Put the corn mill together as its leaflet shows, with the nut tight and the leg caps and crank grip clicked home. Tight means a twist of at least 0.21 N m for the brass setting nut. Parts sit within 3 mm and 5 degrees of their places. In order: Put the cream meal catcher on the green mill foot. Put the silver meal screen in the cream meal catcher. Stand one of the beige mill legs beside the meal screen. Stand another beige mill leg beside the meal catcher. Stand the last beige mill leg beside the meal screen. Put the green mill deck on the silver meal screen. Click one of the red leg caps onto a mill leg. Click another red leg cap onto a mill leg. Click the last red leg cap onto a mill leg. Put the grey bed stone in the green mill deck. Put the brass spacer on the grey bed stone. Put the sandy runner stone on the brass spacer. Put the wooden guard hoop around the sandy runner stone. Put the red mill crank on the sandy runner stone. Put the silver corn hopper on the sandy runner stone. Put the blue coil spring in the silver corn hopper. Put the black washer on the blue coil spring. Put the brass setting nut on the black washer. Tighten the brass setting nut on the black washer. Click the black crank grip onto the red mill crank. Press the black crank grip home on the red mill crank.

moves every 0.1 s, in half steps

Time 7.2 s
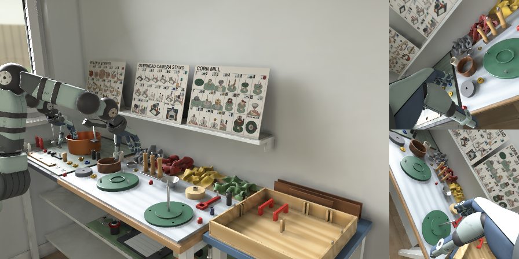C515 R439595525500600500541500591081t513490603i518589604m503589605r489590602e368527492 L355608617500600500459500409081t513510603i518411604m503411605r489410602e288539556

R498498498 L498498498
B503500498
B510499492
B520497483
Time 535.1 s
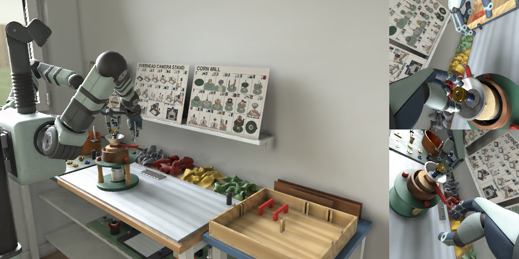C515 R435597590500600500503500600039t513513605i520565606m505565605r492534555e437519500 L407600623500600500402500480012t497478605i528444606m505462562r492465555e318529634

Lt515507500i485494500
Lt515504500i487497500
Lt509498499i492502499
Lt504492498i498509498
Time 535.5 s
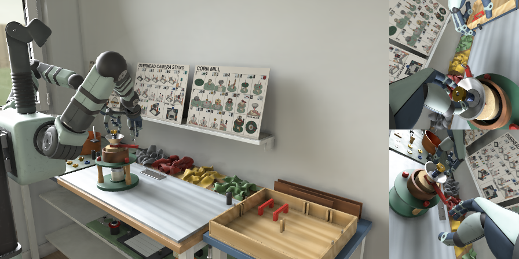C515 R435597590500600500503500600039t513513605i520565606m505565605r492534555e437519500 L406600623500600500402500480020t513483605i513439606m505462562r492465555e318529634

Lt501488498i501513498
Lt498490498i502512498
hold
Lt497491498i503510497
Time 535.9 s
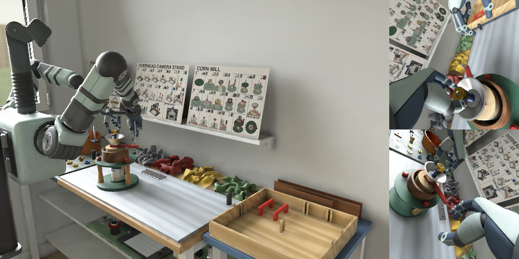C515 R435597590500600500503500600039t513513605i520565606m505565605r492534555e437519500 L407600623500600500402500480014t513479604i513443606m505462562r492465555e318529634

Lt496490498i504511497
Lt495489498i505511497
Lt495488498i505512497
Lt496487498i504512497
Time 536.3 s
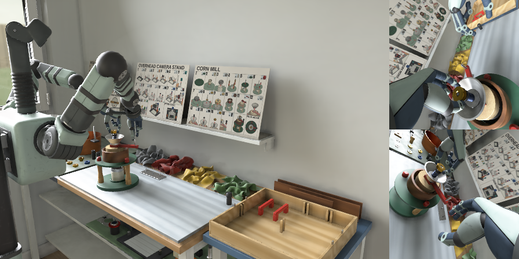C515 R435597590500600501503499600039t513513605i520565606m505565605r492534555e437519500 L407600623500600500402500480012t506478604i520444606m505462562r492465555e318529634

Lt497487499i502513498
Lt499487499i500513497
Lt495498500i503502500
Lt495501500i504499500
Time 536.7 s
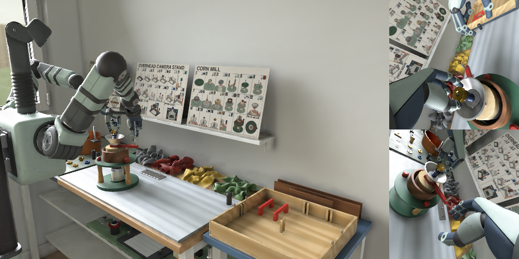C515 R435597590500600501503499600039t513513605i520565606m505565605r492534555e437519500 L407600623500600500402500480008t499475604i526447606m505462562r492465555e318529634

Lt495503500i504497500
Lt500505500i501496500
Lt507507500i494493500
Lt514507500i487493500
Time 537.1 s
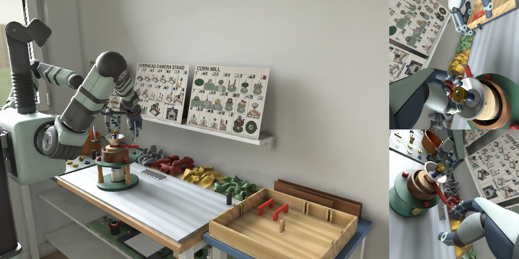C515 R435597590500600500503500600039t513513605i520565606m505565605r492534555e437519500 L406600623500600500402500480016t501480605i525442606m505462562r492465555e318529634

Lt516506500i485495500
Lt511501499i489500499
Lt506494499i496507499
Lt502488498i500512498
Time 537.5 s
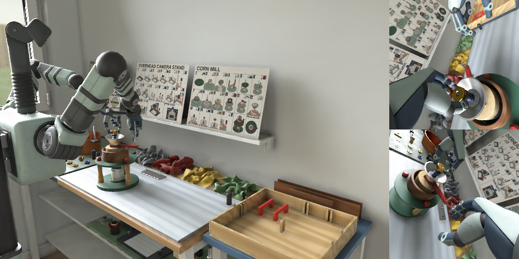C515 R435597590500600500503500600039t513513605i520565606m505565605r492534555e437519500 L406600623500600500402500480016t514481604i512441605m505462562r492465555e318529634

Lt500488498i501513498
Lt497491498i501511498
Lt497491498i503510498
Lt496490498i504510497
Lt496489498i505511497
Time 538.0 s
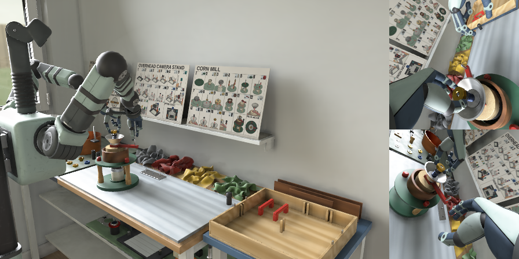C515 R435597590500600501503499600039t513513605i520565606m505565605r492534555e437519500 L407600623500600500402500480014t512479604i514443606m505462562r492465555e318529634

Lt495488498i504511497
Lt495488498i504512497
Lt496487498i503513497
Lt498487499
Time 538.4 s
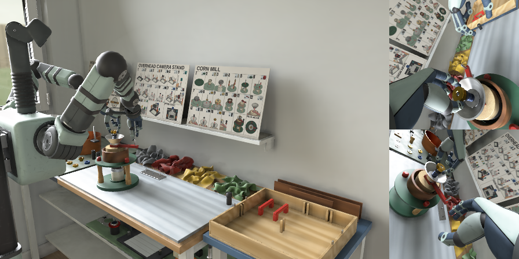C515 R435597590500600501503499600039t513513605i520565606m505565605r492534555e437519500 L406600623500600500402500480010t504477604i522445606m505462562r492465555e318529634

Lt500487499i500512497
Lt496500500i504500500
Lt495503500i505498500
Lt497505500i503496500
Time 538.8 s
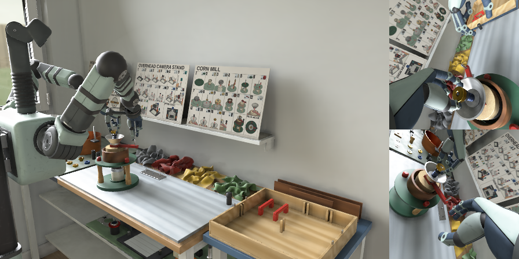C515 R435597590500600501503499600039t513513605i520565606m505565605r492534555e437519500 L406600623500600500402500480008t498475604i527447606m505462562r492465555e318529634

Lt503507500i497494500
Lt511508500i489493500
Lt516506500i485494500
Lt513503500i487498500
